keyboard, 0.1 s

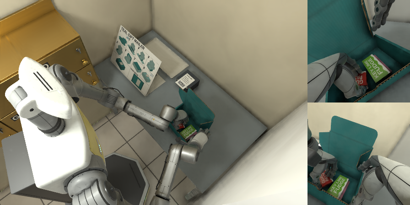R 213 1212 412, -7 94 33, 77 -16 61, 101, tips 9 -9 133, 24 106 137, 6 111 135, -11 111 131. L 141 1301 522, -7 99 -15, -83 -14 -54, 39, tips 14 -22 134, 25 -78 136, 6 -77 134, -11 -81 131. Base. Camera 2146, -2 89 46, 100 2 0

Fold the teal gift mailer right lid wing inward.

R> d7 f2 w11 i2 q1 l2 L> z9
